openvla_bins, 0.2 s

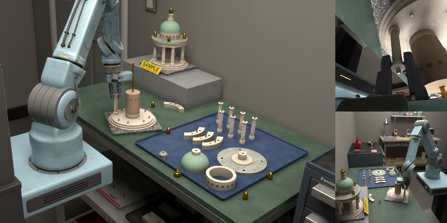R -204 -60 1600, 3 96 27, 90 -14 42, 17. Camera 729, 5 -91 -42

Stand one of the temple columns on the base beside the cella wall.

128 128 128 128 128 128 111
